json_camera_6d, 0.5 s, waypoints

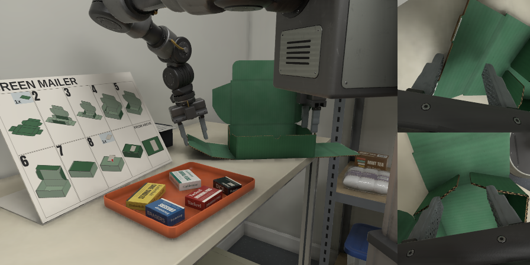R 366 -21 1040, 0 97 24, 9 24 -97, 62. L -10 19 1017, 25 92 29, 94 -31 16, 55. Base. Camera 308, -1 -97 -23
{"right": {"position": [0.366, -0.021, 1.040], "rotation": [0.996, -0.024, 0.091, 0.094, 0.244, -0.965], "gripper": 0.062}, "left": {"position": [-0.010, 0.019, 1.017], "rotation": [-0.237, -0.233, 0.943, 0.939, -0.305, 0.160], "gripper": 0.055}, "base": [0.000, 0.000, 0.000]}

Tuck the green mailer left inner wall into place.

{"right": {"position": [0.352, -0.015, 1.039], "rotation": [0.995, -0.024, 0.093, 0.096, 0.236, -0.967], "gripper": 0.063}, "left": {"position": [0.017, 0.014, 1.030], "rotation": [-0.082, -0.240, 0.967, 0.949, -0.317, 0.002], "gripper": 0.026}, "base": [0.000, 0.000, 0.000]}
